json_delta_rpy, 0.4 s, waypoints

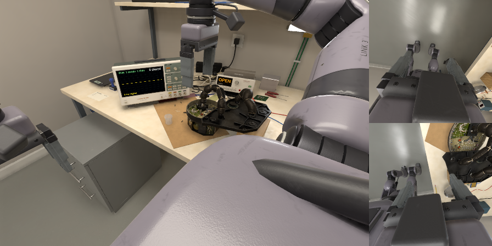R 325 -444 326, 0 0 -100, 0 -100 0, 94. L 401 -48 251, 0 0 -100, 0 -100 0, 94. Camera 108 -71 493, 46 -65 -61, -82 -58 0

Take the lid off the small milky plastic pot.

{"right": {"position": {"x": 4.1, "y": -9.3, "z": -2.0}, "rotation": {"roll": 1.1, "pitch": -1.4, "yaw": -3.4}}}
